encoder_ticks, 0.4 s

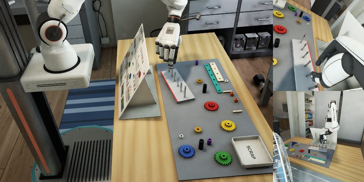R joints -21 44 88 -57 96 120, 588 70 110, -1 -7 -100, -42 -91 7, 11, tips 21 43 176, 22 90 178, 9 62 105, -14 58 94, -31 55 84. Torso joints 586. Base. Camera 427 -1044 842, -2 78 -63, 100 -3 -7
1810,2550,3050,1396,3139,3417,11,21,43,176,22,90,178,9,62,105,-14,58,94,-31,55,84,586,0,0,2048

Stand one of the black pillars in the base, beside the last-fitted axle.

1884,2560,2944,1350,3205,3287,15,22,40,176,22,93,177,9,62,105,-14,58,94,-30,56,84,586,0,0,2048
